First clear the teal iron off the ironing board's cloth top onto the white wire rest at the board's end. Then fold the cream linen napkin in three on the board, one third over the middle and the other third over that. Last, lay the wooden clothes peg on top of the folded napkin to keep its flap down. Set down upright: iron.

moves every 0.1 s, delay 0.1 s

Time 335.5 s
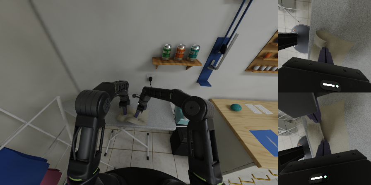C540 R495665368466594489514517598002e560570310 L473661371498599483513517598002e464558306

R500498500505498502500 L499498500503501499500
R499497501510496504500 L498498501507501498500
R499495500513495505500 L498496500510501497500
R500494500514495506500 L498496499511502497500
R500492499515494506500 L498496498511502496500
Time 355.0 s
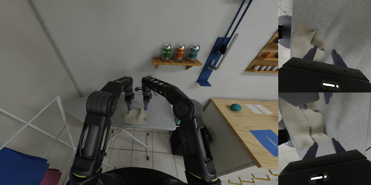C540 R514657388498600499501501600058e553574313 L481658390500600500504500600061e468563310

R479507497498497503500
R487512498
R495516499
R500517499
R501515498500500500491
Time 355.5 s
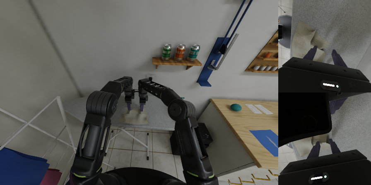C540 R507664387495600496498504600038e549579316 L481658390500600500503500600061e469563310

R502509495
R503502493500500500490
R504497492
R504496492
hold
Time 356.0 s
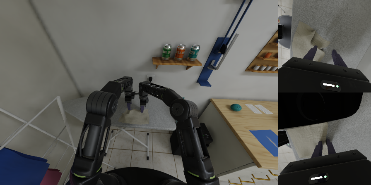C540 R509667385495600496498504600020e551578316 L481658390500600500503500600061e469563310

R501499498
hold
hold
hold
hold
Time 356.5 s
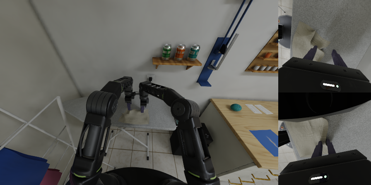C540 R509666384495600496498504600020e552577315 L481658390500600500503500600061e469563310

hold
R501499500
hold
R500499499
hold
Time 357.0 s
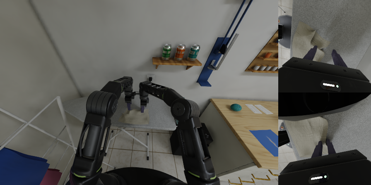C540 R509666384495600496498504600020e552577315 L481658390500600500503500600061e469563310

R500499498500500500493
R501500497
R501501496500500500480
R501500496
R501499496
